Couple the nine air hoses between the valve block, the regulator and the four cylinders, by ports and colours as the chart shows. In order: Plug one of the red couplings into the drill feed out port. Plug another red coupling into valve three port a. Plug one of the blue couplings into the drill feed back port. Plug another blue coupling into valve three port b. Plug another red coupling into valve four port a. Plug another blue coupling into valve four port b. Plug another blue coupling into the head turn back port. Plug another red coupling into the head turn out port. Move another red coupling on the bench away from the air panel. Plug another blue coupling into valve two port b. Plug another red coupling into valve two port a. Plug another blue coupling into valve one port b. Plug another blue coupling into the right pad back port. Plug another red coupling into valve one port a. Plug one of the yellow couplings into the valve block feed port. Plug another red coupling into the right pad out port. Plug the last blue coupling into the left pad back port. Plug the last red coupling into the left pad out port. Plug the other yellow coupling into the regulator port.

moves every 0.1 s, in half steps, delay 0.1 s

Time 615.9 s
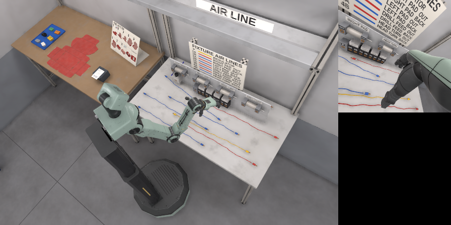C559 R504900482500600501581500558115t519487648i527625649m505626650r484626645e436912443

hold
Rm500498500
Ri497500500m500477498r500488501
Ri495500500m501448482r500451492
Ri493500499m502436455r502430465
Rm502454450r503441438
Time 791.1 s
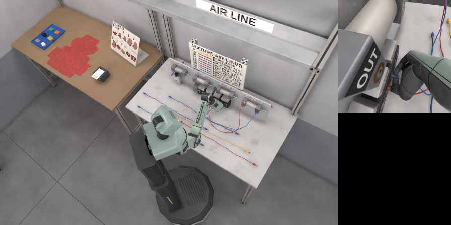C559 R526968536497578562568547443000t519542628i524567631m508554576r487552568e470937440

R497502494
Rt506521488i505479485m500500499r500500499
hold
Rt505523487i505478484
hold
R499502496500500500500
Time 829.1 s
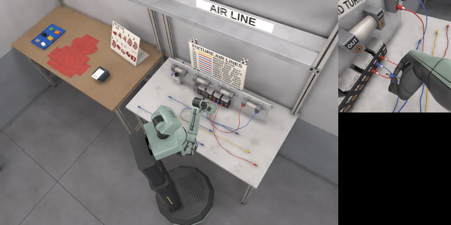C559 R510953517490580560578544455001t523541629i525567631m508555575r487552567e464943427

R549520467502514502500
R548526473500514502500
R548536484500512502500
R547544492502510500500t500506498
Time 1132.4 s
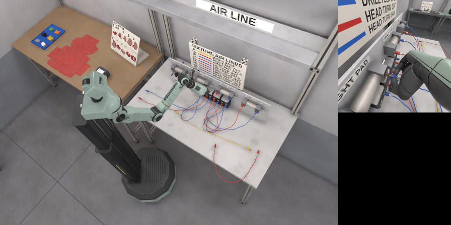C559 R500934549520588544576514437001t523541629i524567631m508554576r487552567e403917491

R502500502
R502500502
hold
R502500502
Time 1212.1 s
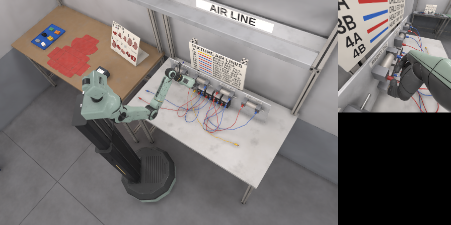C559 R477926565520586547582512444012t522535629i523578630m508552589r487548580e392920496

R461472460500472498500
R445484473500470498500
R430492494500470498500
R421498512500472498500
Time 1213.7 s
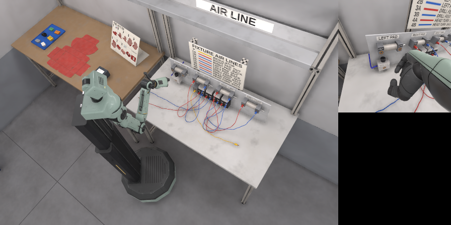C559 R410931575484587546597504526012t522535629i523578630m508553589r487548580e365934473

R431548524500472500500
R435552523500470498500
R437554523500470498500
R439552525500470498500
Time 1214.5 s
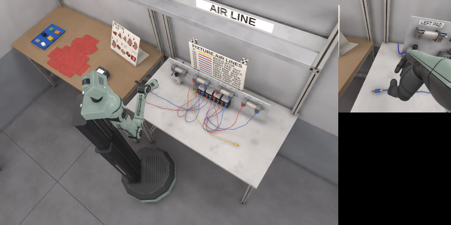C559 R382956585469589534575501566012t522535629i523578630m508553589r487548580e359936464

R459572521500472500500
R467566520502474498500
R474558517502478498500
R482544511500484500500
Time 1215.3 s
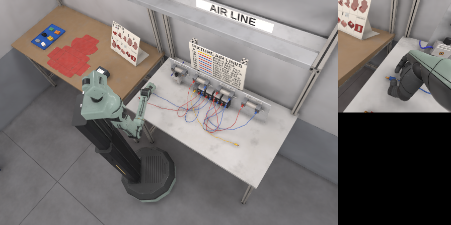C559 R372975590463590525556500583012t522535629i523578630m508553589r487548580e359936465

hold
hold
R502504500500498500500
R502506500500496500500
R500508502500494500500
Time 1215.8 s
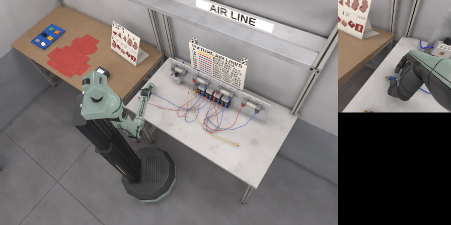C559 R372976590463590524555500584012t522535629i523578630m508553589r487548580e360936466

R500510502500494500500
R502512502500494500500
R502512500500494500500
R502510500500494500500
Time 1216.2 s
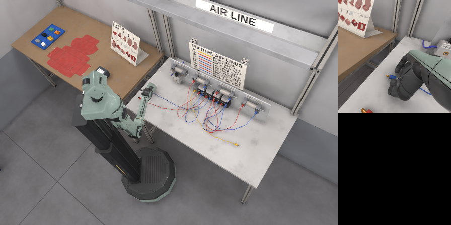C559 R372978590462590522551500586012t522535629i523578630m508553589r487548580e360935466

R500506500
R500504500500498500500
hold
hold
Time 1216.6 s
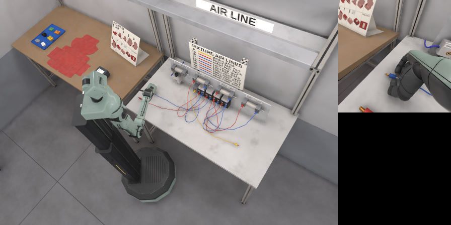C559 R372979590461590522549500587012t522535629i523578630m508553589r487548580e360935467

hold
R500500500
R500502500
R500504500
R500504500
R500504500
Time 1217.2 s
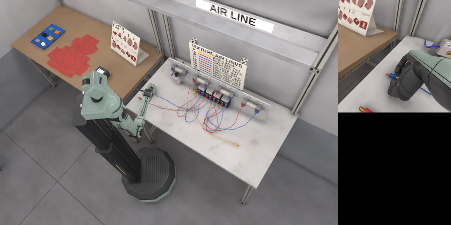C559 R372980590461590522549500587012t522535629i523578630m508553589r487548580e360935467

hold
R500502500
R500504500
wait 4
Rt500502500i500497500
Rt500504500i501495500
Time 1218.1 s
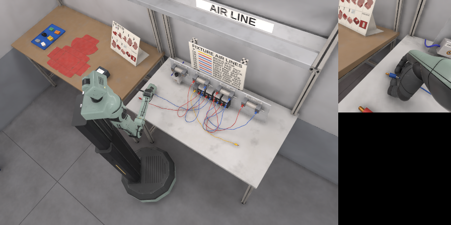C559 R372980590461590522549500587011t522535629i523578630m508553589r487548580e360935467

hold
Ri501495500
Rt499502500i500495500
Ri500495500
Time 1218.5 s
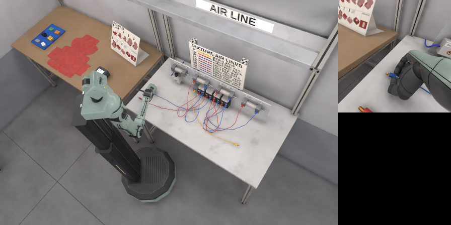C559 R372980590461590522549500587004t523539628i524571631m508553589r487548580e360935467

Rt499502500i500495500
Rt499500500i500499500
Ri500499499r500500499
Rt500502499i501498498m500500496r500500496
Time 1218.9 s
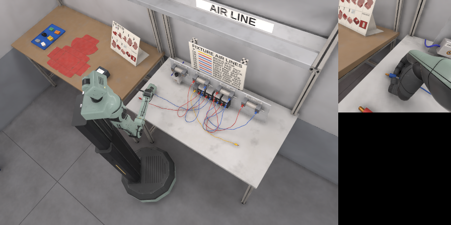C559 R372980590461590522549500587002t523539628i524569631m508553589r487548580e360935467

hold
Rt500503499i500496499m500500496r500500496
R500504500m500500496r500500497
Rt500503499i500497499m500500496r500500497
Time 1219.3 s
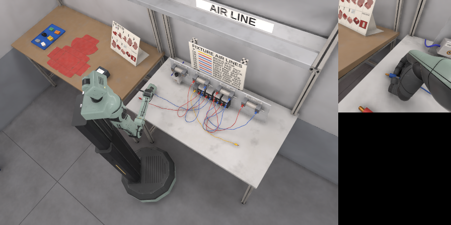C559 R372981590461590522549500587002t523540628i525568630m508553584r487548575e360935467

R500502500m500500496r500500497
Rm500500496r500501497
hold
hold
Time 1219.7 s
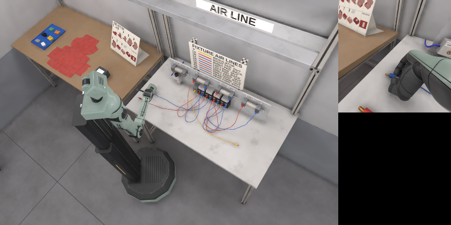C559 R372981590461590522549500587001t523540628i525568630m508553579r487549571e360935467

Rm500501499r500501498
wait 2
R500498500t500506498i501494497r500501500
R500494500t501510496i502491495
R500488500i502491496m500500499r500501499
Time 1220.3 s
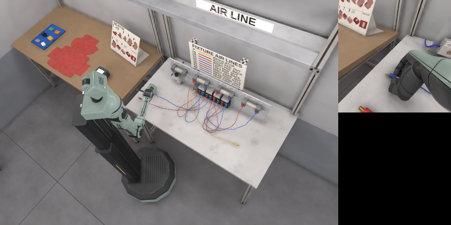C559 R372980590461590521549500587001t522540628i525567630m508554578r487551569e360935467

R500484500t501506498i501495498m500500498
R500484500t500504499i500496499r500501498
R500484500t501504499i500496498
R500484500
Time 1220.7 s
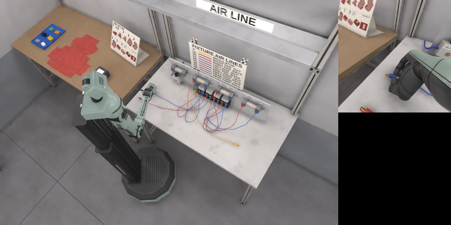C559 R372977590461590522549500587001t522540628i524567631m508554576r487552567e360935467

R500484500t501505498
hold
R500498500
hold
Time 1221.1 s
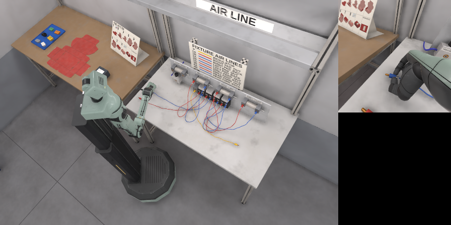C559 R372975590461590522549500587001t523540628i525567631m508554576r487552567e360935467

hold
R506490499502504502500
R511478496502508502500
R517468493503512504500
R521458490505518505500
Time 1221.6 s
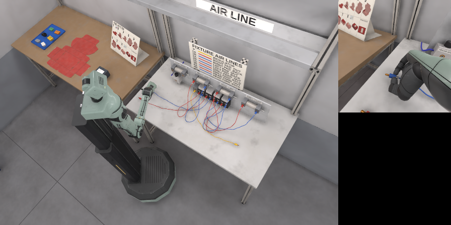C559 R375970589461589525554499584001t523540628i525567631m508554576r487552567e360936466

R529450489505522507500
R534446486505524507500
R538446485506526509500t501507497i501494497
R540446483506528509500t501508496i501493496
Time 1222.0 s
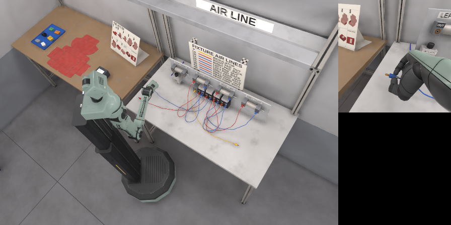C559 R382958587462585537569499573001t523540628i525567631m508554576r487552567e360936463

R540450483505532505500t502509496i502492496
R540454483502534502500t502510496i502491495
R540456483500534500500t502511495i502490494
R542456483500534500500
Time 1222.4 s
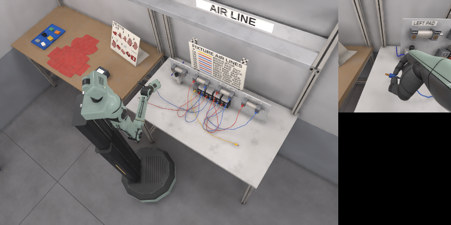C559 R391948583470583548585500553000t523541628i525567630m508554576r487552567e360936462

R544456482500534500500t502512495i502489495
R544458482500534500500i502489495
R544462482500534500500
R544466482500536500500
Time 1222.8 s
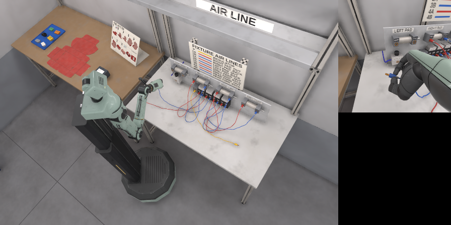C559 R402938579483582555596500529000t523541628i525567631m508554576r487552567e360936465

R546470482500536500500
R546476484500534500500
R548482486500534500500
R548488486500536500500
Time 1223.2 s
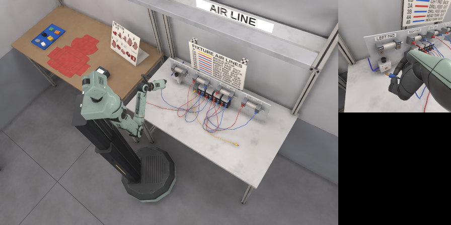C559 R413932576498581558600501503000t523541628i525567631m508554576r487552567e362935469

R548494486498536502500
R548496486495534505500
R550496485495534507500
R553498487495534507500
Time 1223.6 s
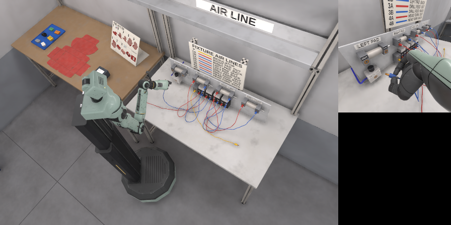C559 R424931572510582556597505476000t523541628i525567631m508554576r487552567e365933477

R553496491495534507500
R554496493497534507500
R555498499497532507500
R556500507495532507500t501510495i502491495
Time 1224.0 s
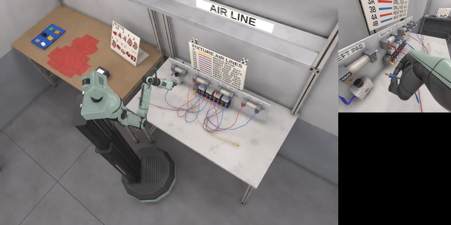C559 R437931570519584551587509452000t523541628i525567631m508554576r487552567e370930487

R558506518495530507500t501511495i502490495
R558512529497526507500t501512494i502489494
R547512535499516506500
R535506537498506502500t502512494
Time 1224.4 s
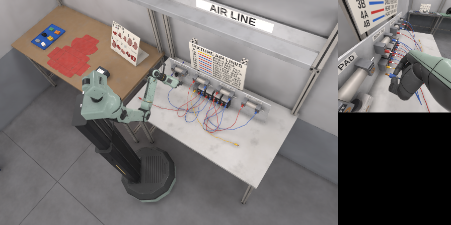C559 R449933576523586545576513436000t523541628i525567631m508554576r487552567e378923499

R525502528
R516502520
R508500511502500500500t502510495i502491495
Rt501507497i501494497m500501499
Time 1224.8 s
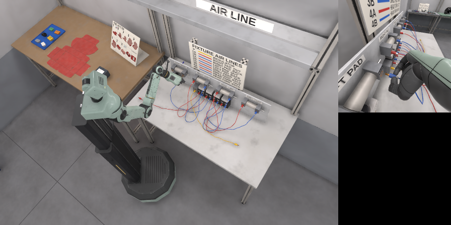C559 R453934581523587544575513435000t523541628i525567631m508554576r487552567e381920503

Rt501505498i501495498
hold
hold
hold
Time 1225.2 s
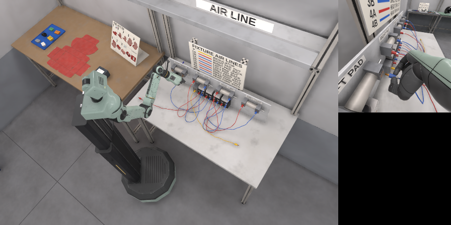C559 R453934580523587544575513436001t523541629i525567631m508555575r487552567e381920503

R501502504498500500500i501496498m500500501
R503502506498498500500t501504498
R503502506498498502500m500499501r500500501
R503502506498498502500i500496498m500499501r500499501
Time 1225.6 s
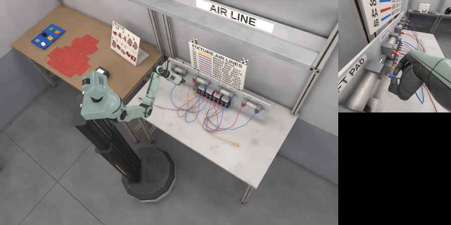C559 R454934581522587544576513436001t523541629i525567631m508554576r487552567e381919504

R503500506m500499502r500499502
R503500506
Rm500500502
R502500502t500504499r500500501
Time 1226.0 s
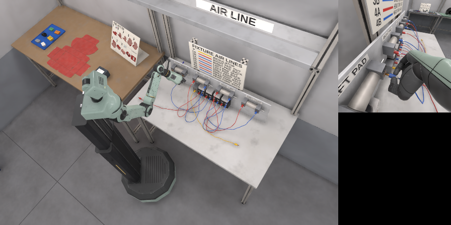C559 R454934583522588543576513437001t523541629i524567631m508553578r487551569e382919505

R502500502
Ri501497498
R500498502m500500501
R500498502
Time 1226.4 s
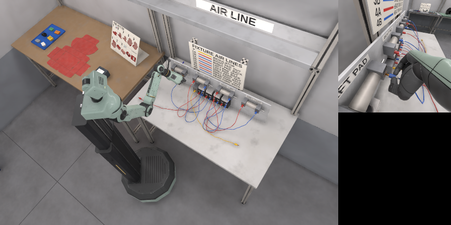C559 R455934583522587543576513437001t523541629i525568631m508553579r487551570e382918505

R502500502
R502500502
R503500504
hold
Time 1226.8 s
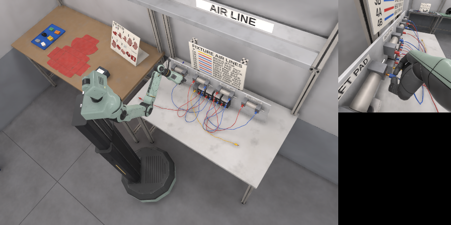C559 R455934583522588543576513436000t523541629i525568631m508553579r487551570e382918505

R503498504i500496498r500499501
Rt501504498i500495498m500500499r500499500
R500500500t502505498i501494498m500500498r500500499
Rt502506497i501494497r500501498
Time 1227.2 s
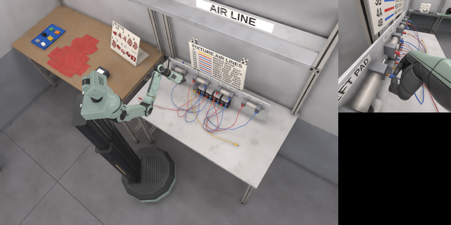C559 R455934583522587543576513437000t523541629i524567631m508554579r487550570e382918505

Rm500500498r500501498
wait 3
Rm500501499r500501499
R502500502t501504498i501496498
Rm500500501r500500501
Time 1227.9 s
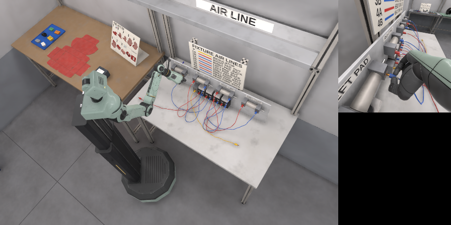C559 R455934584522587543576513437001t523541629i524567631m508554576r487552568e382918505

R503498504t501505498
Ri501495497r500500501
R503498504t501506498i501494497m500500499r500500499
R503498504t501507497i501493496
